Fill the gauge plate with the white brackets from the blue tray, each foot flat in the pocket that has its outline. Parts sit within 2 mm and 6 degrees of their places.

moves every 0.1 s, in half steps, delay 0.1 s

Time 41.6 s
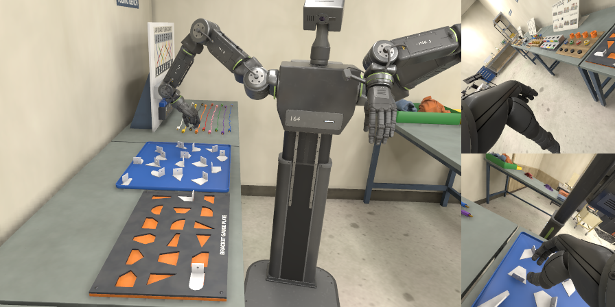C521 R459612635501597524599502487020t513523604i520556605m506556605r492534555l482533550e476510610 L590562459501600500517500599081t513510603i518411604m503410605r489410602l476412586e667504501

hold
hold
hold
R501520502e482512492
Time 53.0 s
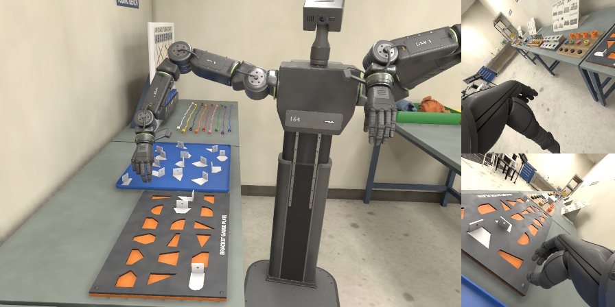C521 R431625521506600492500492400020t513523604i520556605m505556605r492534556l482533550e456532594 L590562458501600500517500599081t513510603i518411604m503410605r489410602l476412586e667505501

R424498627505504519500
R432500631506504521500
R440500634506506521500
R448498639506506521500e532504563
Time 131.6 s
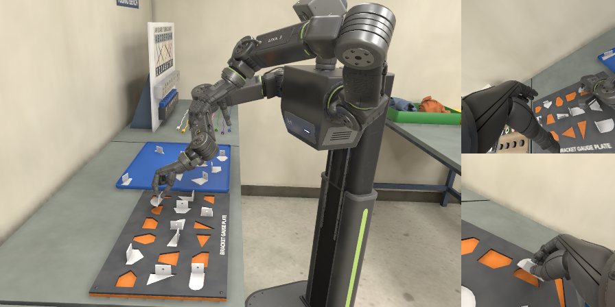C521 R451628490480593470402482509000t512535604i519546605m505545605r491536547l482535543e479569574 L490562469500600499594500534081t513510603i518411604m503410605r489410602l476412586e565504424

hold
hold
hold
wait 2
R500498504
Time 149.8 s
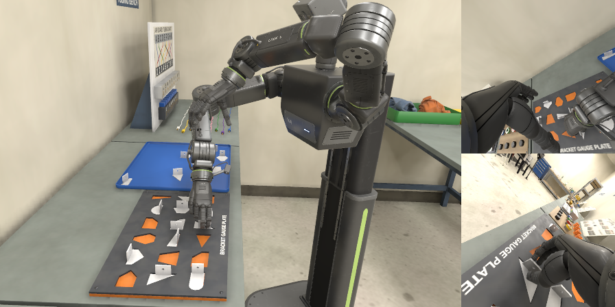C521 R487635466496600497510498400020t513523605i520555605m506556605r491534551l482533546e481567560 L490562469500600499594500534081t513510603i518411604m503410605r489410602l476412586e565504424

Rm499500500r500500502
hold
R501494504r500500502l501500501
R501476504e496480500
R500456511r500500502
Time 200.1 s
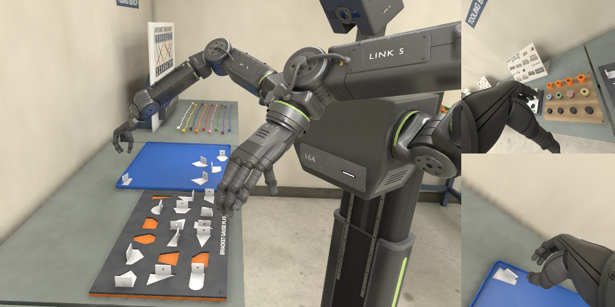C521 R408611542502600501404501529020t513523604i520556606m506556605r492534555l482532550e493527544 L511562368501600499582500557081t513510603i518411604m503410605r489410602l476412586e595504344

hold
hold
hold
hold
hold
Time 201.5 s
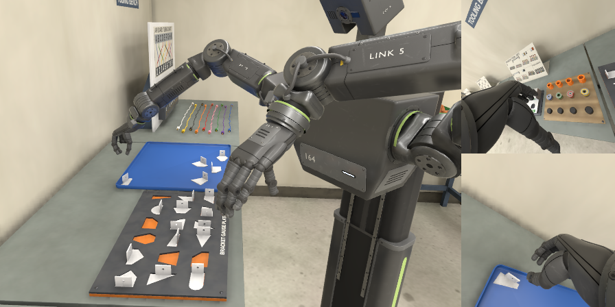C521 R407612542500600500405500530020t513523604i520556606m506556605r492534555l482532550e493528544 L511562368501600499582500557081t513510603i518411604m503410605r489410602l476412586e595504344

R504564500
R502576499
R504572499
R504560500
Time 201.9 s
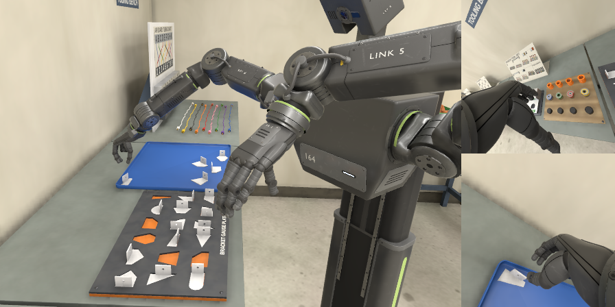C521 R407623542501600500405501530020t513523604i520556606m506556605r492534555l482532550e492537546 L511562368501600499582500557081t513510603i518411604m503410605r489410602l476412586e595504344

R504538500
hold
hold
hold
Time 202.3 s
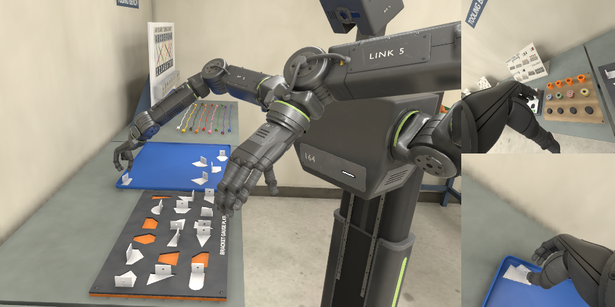C521 R408628542500600500405500530020t513523604i520556606m506556605r492534555l482532550e492543547 L511562368501600499582500557081t513510603i518411604m503410605r489410602l476412586e595504344

hold
R504510499t500502500i499496500m500497500
R504522499t500505500i499494500m500495500
R504532499501498502500i500494500
R503532501t500504500i500493499m500495500
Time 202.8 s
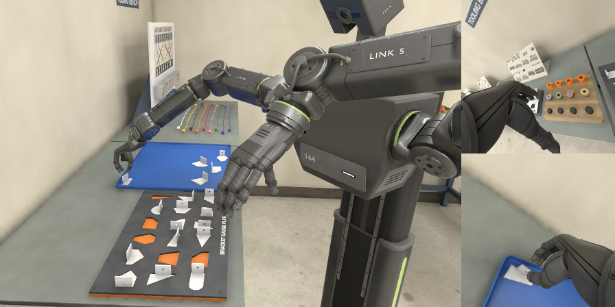C521 R407630541500600500405500530014t513526604i520552606m506553605r492534555l482532550e493548548 L511562368501600499582500557081t513510603i518411604m503410605r489410602l476412586e595504344

R503526501501500502500t500504500i500493500m500495500
R504520500t500504500i500494500m500495500
Rt500504500i500495500m500495500
Rt500504500i500496499m500495500
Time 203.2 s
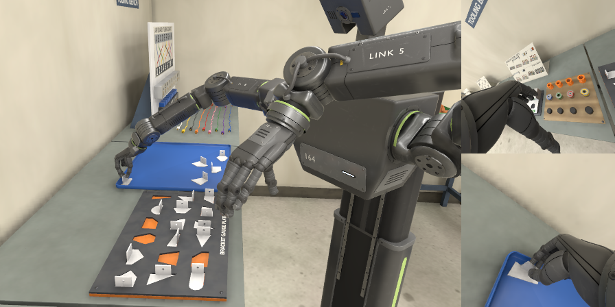C521 R407635542500600500405500530003t513530604i520545606m506547605r492534555l482532550e495556550 L511562368501600499582500557081t513510603i518411604m503410605r489410602l476412586e595504344

Rt500504500i500498499m500495500
Rt500504499i499497499m499498499
Rt501509496i498495498m499497497r500500498l500501499
R504494500t501514494i498492497m499495496l500500498
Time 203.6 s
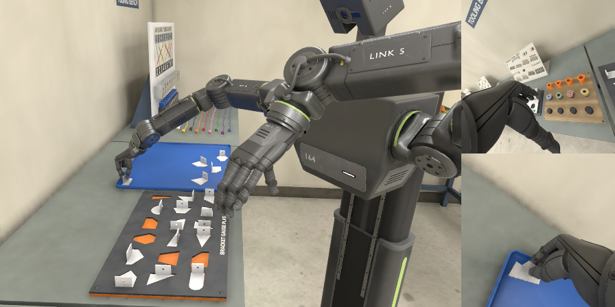C521 R407635541500600500405500530000t513532605i520543606m505544605r492534555l482533549e495556550 L511562368501600499582500557081t513510603i518411604m503410605r489410602l476412586e595504344

R503474501i498493497r500500497
R505450496i498492497m500494497l501500498
R520428484500508500500r500500498l501501498
R539418474499518498500r500500498
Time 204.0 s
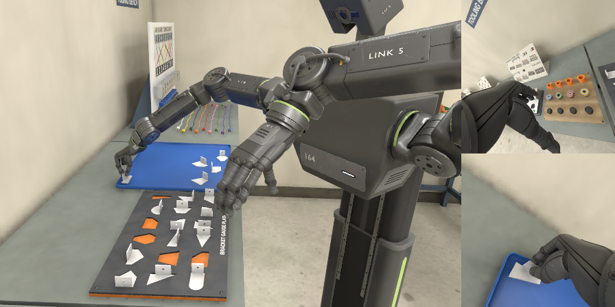C521 R407632541499600500405499530000t513532604i520543605m506544605r492534552l482533547e493550549 L511562368501600499582500557081t513510603i518411604m503410605r489410602l476412586e595504344

R551432470501532497500
R555456471500542496500r500500498l500500498
R555478471500550496500e501470491
R552490468500552496500e495488491
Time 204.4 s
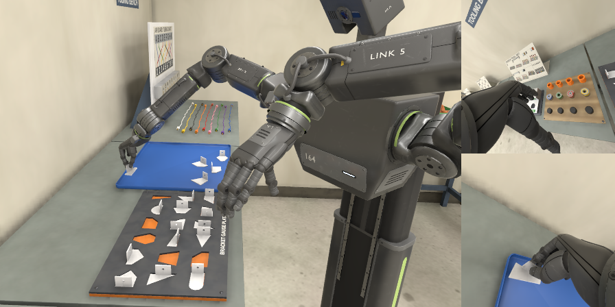C521 R415622536501600500413500548000t512532604i520542605m506544605r492534550l482534545e492532545 L511562368501600499582500557081t513510603i518411604m503410605r489410602l476412586e595504344

R549494466500552496500t502513495i498493497r500501498l500501498e493498492
R549496465500552496500e492506495
R551498466500552494500e492512497
R551498466500552494500e490518497
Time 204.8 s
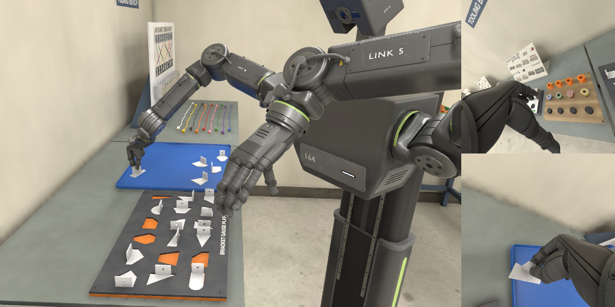C521 R423622531503600500430502571000t513532604i520542605m506544605r492535548l482534543e491531544 L511562368501600499582500557081t513510603i518411604m503410605r489410602l476412586e595504344

R551498466499552496500r499501499e486512490
R551498466499552496500e477494474
R551498466499554496500e472476459
R551498466498552494500e467464446
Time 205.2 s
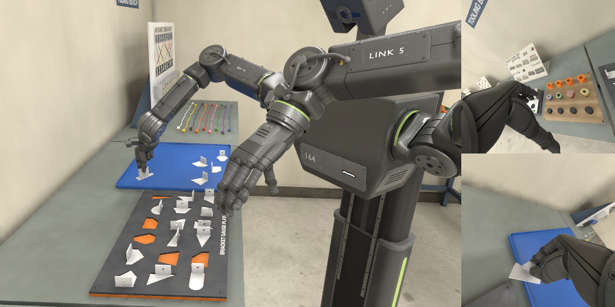C521 R429622526504600498450504587000t513532604i520542605m506544605r491535547l482535543e490532543 L511562368501600499582500557081t513510603i518411604m503410605r489410602l476412586e595504344

R550496464498552494500e465458436
R551496466499552496500e472460442
R549498466497552497500e473464440
R549500466497552497500e475466439
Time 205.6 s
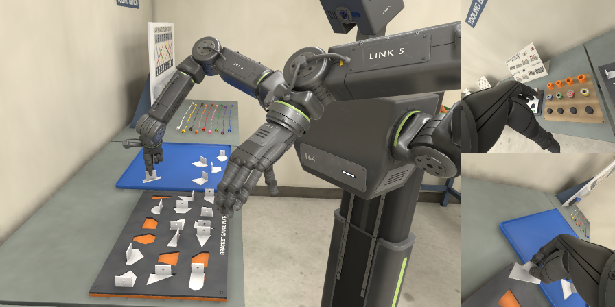C521 R438622520505600496480505598000t513532604i520542605m506544605r491535547l482535543e484524532 L511562368501600499582500557081t513510603i518411604m503410605r489410602l476412586e595504344

R552512463497546497500e474474437
R554524462497538497500e475492450
R543538471497526497500
R526544484
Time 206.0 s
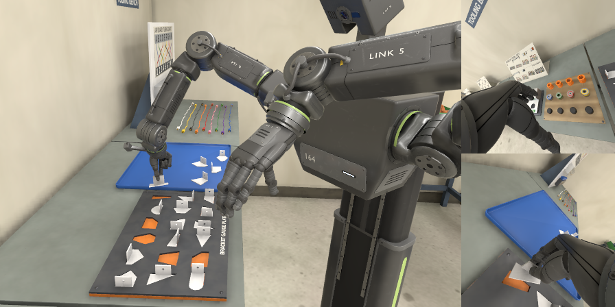C521 R446625514505600493503507600000t513532604i520542605m506544605r491535547l482535543e480522524 L511562368501600499582500557081t513510603i518411604m503410605r489410602l476412586e595504344

R512534493
R506520498t503513495r500501500l500501500
R504506500500500500500
hold
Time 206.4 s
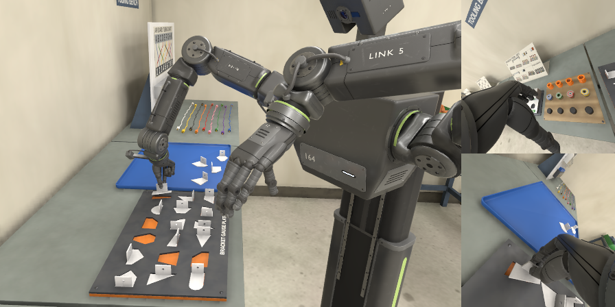C521 R447630514506600492505507600000t513532604i520542605m506544605r491536547l482535543e478524522 L511562368501600499582500557081t513510603i518411604m503410605r489410602l476412586e595504344

hold
R502498499
hold
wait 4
R503502503501506502500
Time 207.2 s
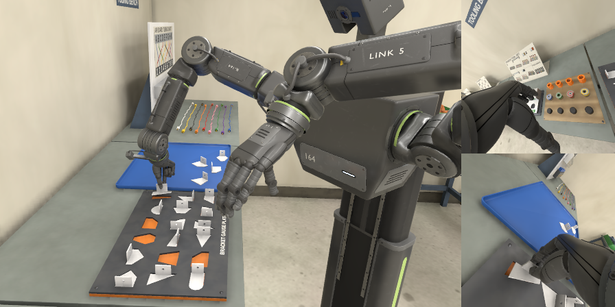C521 R447630514506600493505507600000t513532604i520542605m506544605r491536547l482536543e478525522 L511562368501600499582500557081t513510603i518411604m503410605r489410602l476412586e595504344

R503508503500510504500
R503512503500510504500
R503514503
R503514501501504502500
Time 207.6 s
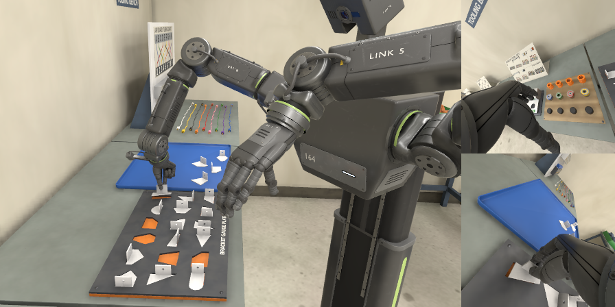C521 R447631514504600492510507599000t513532604i520542605m506544605r491536547l482536543e478526522 L511562368501600499582500557081t513510603i518411604m503410605r489410602l476412586e595504344

R503514501
R501510502
R500504504501500502500
R499502503505500502500
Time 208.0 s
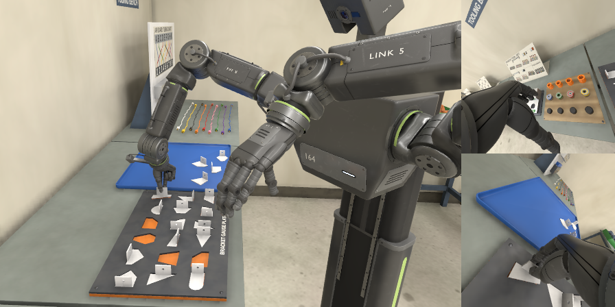C521 R447634514503600493511507599000t513532604i520542605m506544605r491536547l482536543e477527522 L511562368501600499582500557081t513510603i518411604m503410605r489410602l476412586e595504344

R502500499510500505500
R503500497513500506500
R503500492514500508500
R505504492514500508500
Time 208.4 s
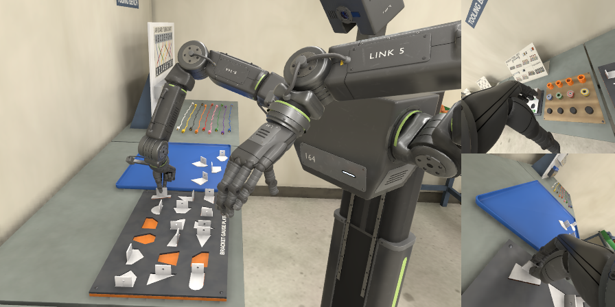C521 R446634514501600499510501599000t513532604i520542605m506544605r491536547l482536543e475528518 L511562368501600499582500557081t513510603i518411604m503410605r489410602l476412586e595504344

R507504491513500506500
R506504493
R505500496505500502500
R504500499
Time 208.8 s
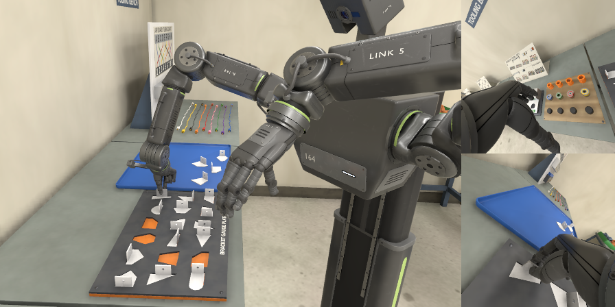C521 R447635513498600504510496599000t513533604i520543605m506544605r491536547l482536543e474528514 L511562368501600499582500557081t513510603i518411604m503410605r489410602l476412586e595504344

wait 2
Rt502510497i498495498m499496498
Rt501503499i499498499m500498499
Rt500499500i500501500m500501500
Rt500499500i500501500m500501500
Rt500498500i500502500m500502500
Rt500498500i500502500m500502500
Rt500494500i500507500m500507500r500499501l500499501
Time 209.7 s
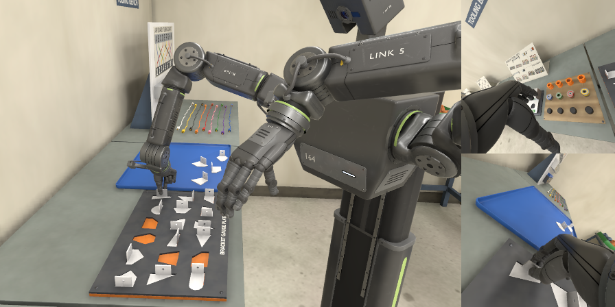C521 R447635513498600505510496599002t513530604i520545606m506546605r491536547l482536543e474528514 L511562368501600499582500557081t513510603i518411604m503410605r489410602l476412586e595504344

Rt500492500i500511500m500509500r500499504l500500502
Rt500494500m499508500r500499503l500499503
Rr500498503l501498505
Rr500499504
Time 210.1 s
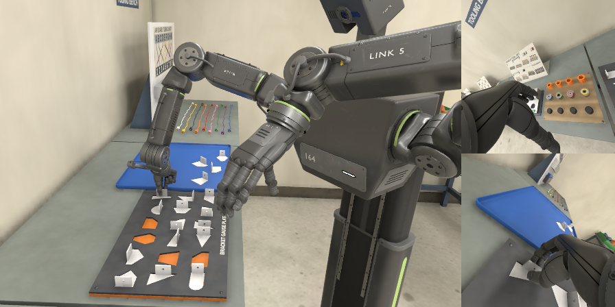C521 R447635513498600505511496599019t513523604i520555605m506555605r491535550l482535545e474528514 L511562368501600499582500557081t513510603i518411604m503410605r489410602l476412586e595504344

Rr500499504l500500502
Rr500501503l500500501
Rr500500502l500500501
R503494501
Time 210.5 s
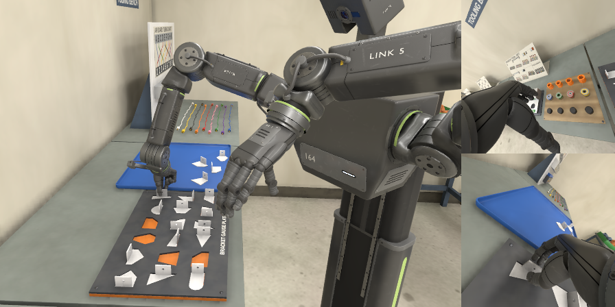C521 R447635513498600505511496599020t513523604i520556606m505556605r492534555l482533549e474528514 L511562368501600499582500557081t513510603i518411604m503410605r489410602l476412586e595504344

R503474501
R501454508l500500501
R493444537500506500500
R483446573500514500500e531472548
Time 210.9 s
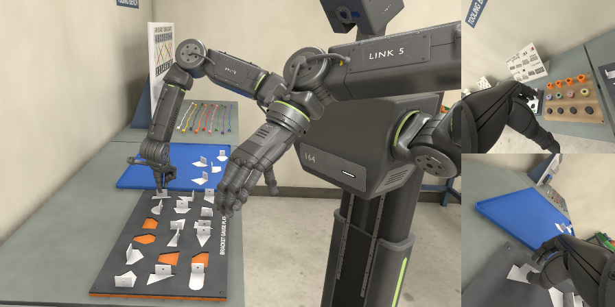C521 R446630515498600504511496599021t513523604i520556606m505556605r492534555l482533550e476525517 L511562368501600499582500557081t513510603i518411604m503410605r489410602l476412586e595504344

R477462609499524498500e531490559
R479480630499532498500e528508562
R485492642499536498500e528518564
R498498648500540500500e528524562
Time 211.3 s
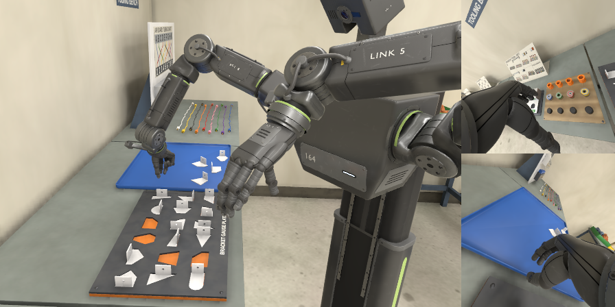C521 R443625530499600503523497597021t513523604i520556606m505556605r492534555l482533550e480523524 L511562368501600499582500557081t513510603i518411604m503410605r489410602l476412586e595504344

R514500649498540501500e531522559
R528500648498540501500
R546498643500540500500
R559498638500540500500
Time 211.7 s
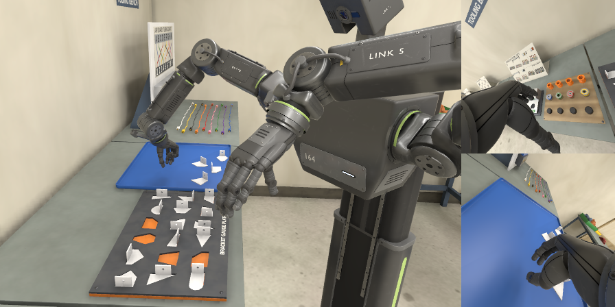C521 R445625557500600501546499589021t513523604i520556606m505556605r492534555l482533550e487527537 L511562368501600499582500557081t513510603i518411604m503410605r489410602l476412586e595504344

R574498633500540500500
R586498626500540500500
R598496617500540500500
R604496606500538500500e524488519
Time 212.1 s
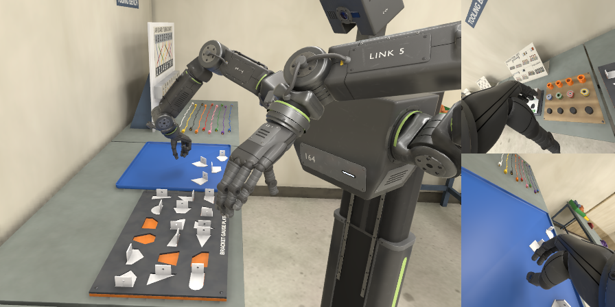C521 R458625577500600500565500576021t513523604i520556606m505556605r492534555l482533550e492527543 L511562368501600499582500557081t513510603i518411604m503410605r489410602l476412586e595504344

R601494592500534500500
R594496578500528500500
R572508554500520500500
R549522535
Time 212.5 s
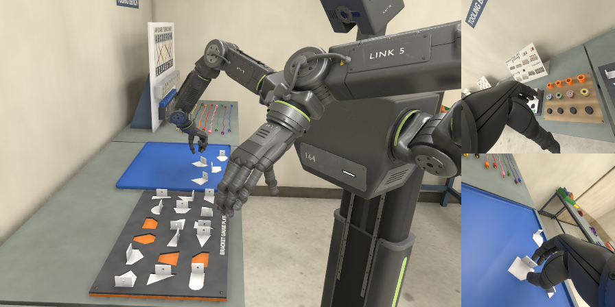C521 R472625590500600499576500564021t513523604i520556606m505556605r492534555l482533550e495525545 L511562368501600499582500557081t513510603i518411604m503410605r489410602l476412586e595504344

R528522517502504499500
hold
hold
hold
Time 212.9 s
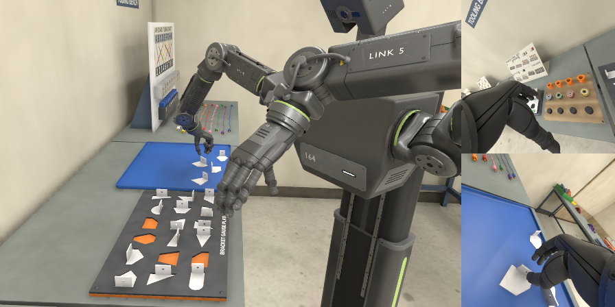C521 R475628593500600500578500563021t513523604i520556606m505556605r492534555l482533550e495527546 L511562368501600499582500557081t513510603i518411604m503410605r489410602l476412586e595504344

hold
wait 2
Re513504512
Re520508520
Re526508524
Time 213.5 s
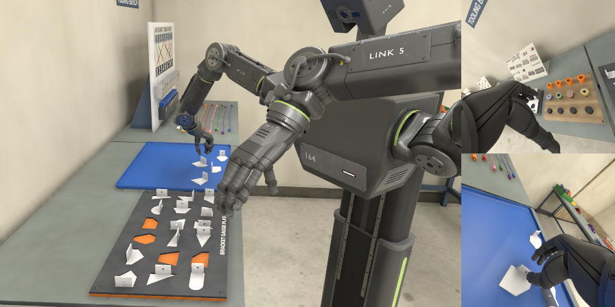C521 R475628593501600500578500563021t513523604i520556606m505556605r492534555l482533550e497528548 L511562368501600499582500557081t513510603i518411604m503410605r489410602l476412586e595504344

hold
hold
hold
hold
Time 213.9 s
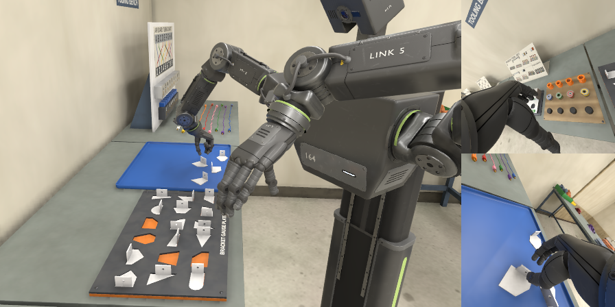C521 R475628593500600500578500563021t513523604i520556606m505556605r492534555l482533550e499528550 L511562368501600499582500557081t513510603i518411604m503410605r489410602l476412586e595504344

hold
hold
R502510499t499503500i500495500m500496500
R504522499499500503500t499504500i500494500m500495500
R504532499i500494500
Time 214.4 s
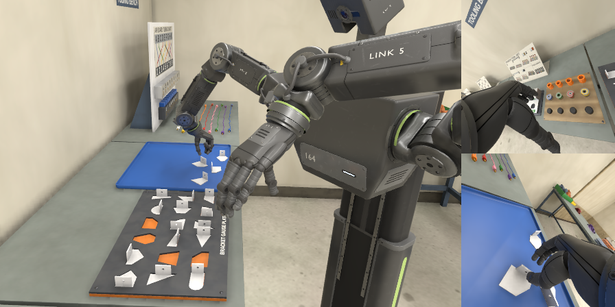C521 R475629592500600500578500563018t513524604i520554606m505554605r492534555l482533550e499530550 L511562368501600499582500557081t513510603i518411604m503410605r489410602l476412586e595504344

R502532499t500504500i500494500m500495500
R502528499t500504500i500494500m500495500
R502520499t500504500i499494499m500495500
Rt500504500i499494499m500495500
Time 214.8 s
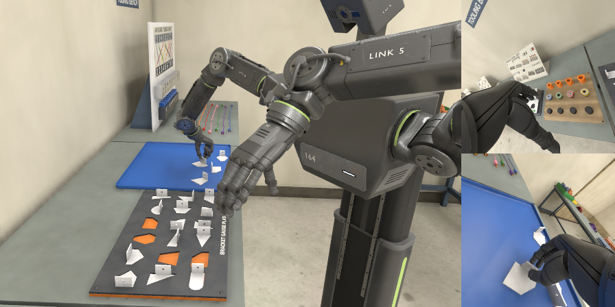C521 R475634592500600500578501563006t513529604i521547606m505548605r492534555l482533550e498533551 L511562368501600499582500557081t513510603i518411604m503410605r489410602l476412586e595504344

Rt500504500m500495500
Rt500504500i500498500m500495500
Rt500502499m500499499
R502500499t501507497i499497498m499497497r500500499l501500499
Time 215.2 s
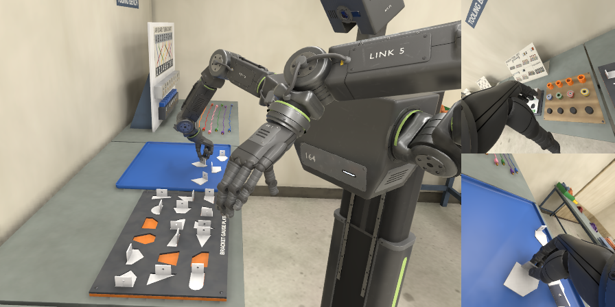C521 R475635592499600500578501563001t512531605i520543606m506544606r492534555l482533550e498534551 L511562368501600499582500557081t513510603i518411604m503410605r489410602l476412586e595504344

R502496499t501512495i498494497m499495496r500500497l501500498
R502478499t502513495
R502452495l501500498
R497428475500494500500r500500498l500500498
R491416454500486500500r500500498
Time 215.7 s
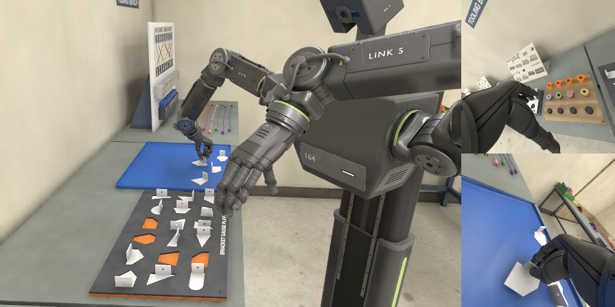C521 R475632592499600500578501563000t512532604i519543605m505544604r492534553l483533548e499529550 L511562368501600499582500557081t513510603i518411604m503410605r489410602l476412586e595504344

R483432434500472500500t501511496r500500498l500500498
R482458424500462500500
R480482418501454502500i499494498r500500498l500501498
R478492414499450503500
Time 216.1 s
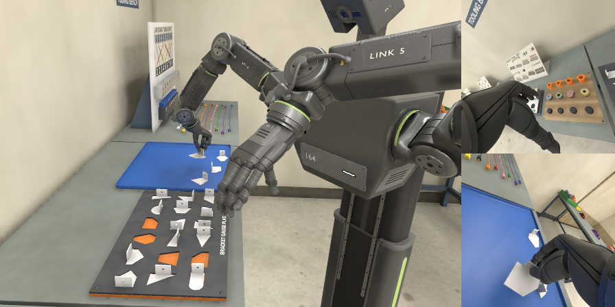C521 R472622582499600500567500574000t512532604i519543605m505544604r492533551l482533546e500518545 L511562368501600499582500557081t513510603i518411604m503410605r489410602l476412586e595504344

R480496413499448503500
R480498413498448501500r500501498l500501498
R480498413498448501500
R480498413498450501500
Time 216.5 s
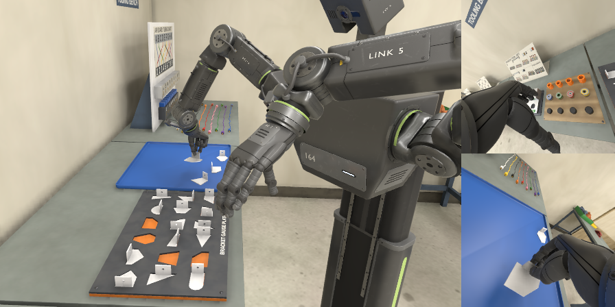C521 R469622569499600500543501590000t512532604i520543605m505544604r492534548l482535544e499514542 L511562368501600499582500557081t513510603i518411604m503410605r489410602l476412586e595504344

R479498412496450501500
R480498413496450501500r500501499
R480498413497448503500
R478498414497448503500
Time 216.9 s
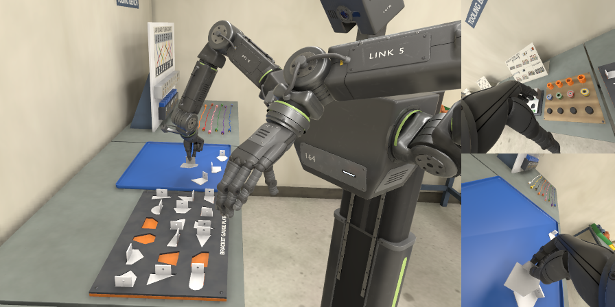C521 R465622555499600498517502599000t512532604i520543605m505544604r492535547l482535543e498512539 L511562368501600499582500557081t513510603i518411604m503410605r489410602l476412586e595504344

R478498414497448503500
R478498414498450501500
R480498413498450501500
R480498413498450501500e485506489
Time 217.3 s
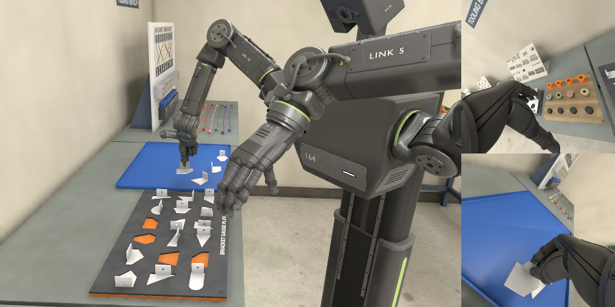C521 R461622541499600497488503599000t512532604i520543605m505544604r492535547l482535543e496512538 L511562368501600499582500557081t513510603i518411604m503410605r489410602l476412586e595504344

R480498413496448501500
R480498413496448501500
R478498414496448501500
R481498415498448501500
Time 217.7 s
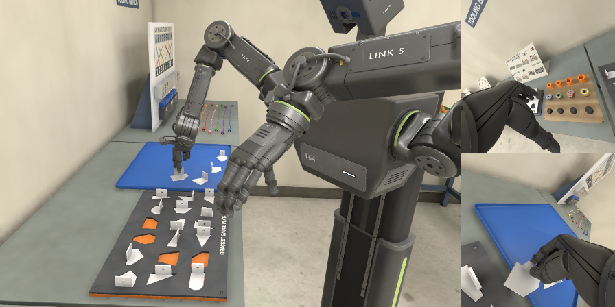C521 R457622527499600496461504592000t512532604i520543605m505544604r492535547l482535543e494514537 L511562368501600499582500557081t513510603i518411604m503410605r489410602l476412586e595504344

R479498416498448501500i498493497m500496498r499501500
R479498416496450501500e481516490
R478498414496450501500e481514488
R480498413496450501500e480514486
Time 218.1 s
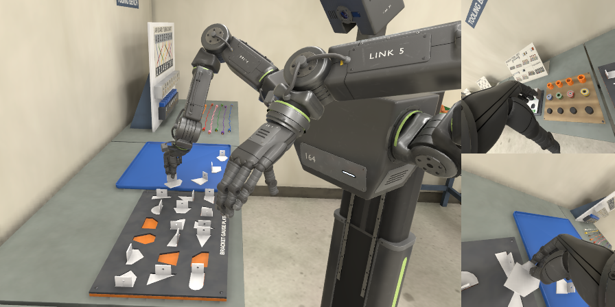C521 R454622514501600495437504577000t512532604i520543605m505544605r491536547l482535543e491516535 L511562368501600499582500557081t513510603i518411604m503410605r489410602l476412586e595504344

R480498413497448499500
R480498413497448499500
R479498416497448499500
R478498414496448500500e476510477
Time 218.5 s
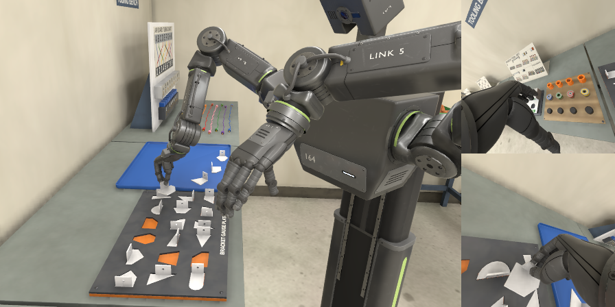C521 R450622500503600495418505556000t512532604i520542605m505544605r491536547l482535543e487519533 L511562368501600499582500557081t513510603i518411604m503410605r489410602l476412586e595504344

R478496414496448501500e476506471
R478496414496448501500e476500464
R478498414497448499500
R479500416497450499500
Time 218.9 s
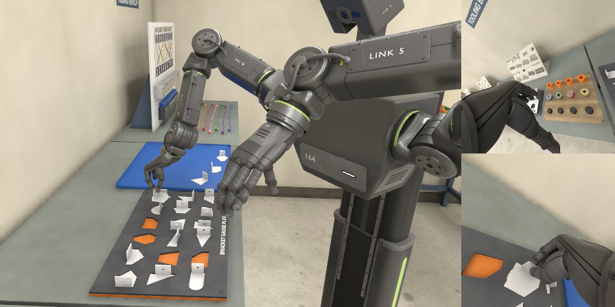C521 R446622486504600494405506531000t512532604i520542605m505544605r491536547l482535543e483519527 L511562368501600499582500557081t513510603i518411604m503410605r489410602l476412586e595504344

R480512418497458499500
R482526424497466499500
R488540445
R492546469498490501500
